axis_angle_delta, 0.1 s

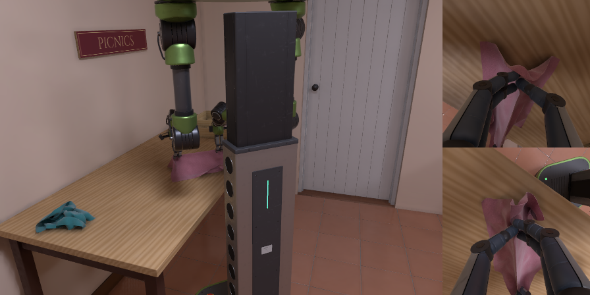R 443 -53 113, 1 0 -100, -99 13 -1, 0, tips 0 -5 145, 12 2 146, -12 6 147. L 477 169 104, 1 0 -100, 100 1 1, 0, tips 0 8 144, 12 -4 147, -12 -4 146. Base. Camera -1118 542 726, 88 -34 -34, -38 -93 -3

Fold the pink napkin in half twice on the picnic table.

right position: 0.5 -0.4 3.7; rotation: 0.12 -0.91 0.39 1.0; thumb: 0.0 1.0 -0.5; index: 0.0 -0.5 -0.2; middle: 0.0 -1.1 -0.5
left position: 0.3 -0.2 3.5; rotation: 0.17 -0.84 0.52 1.0; thumb: 0.0 -0.8 -0.3; index: 0.0 0.7 -0.3; middle: 0.0 0.8 -0.3
base: 0.0 0.0 0.0
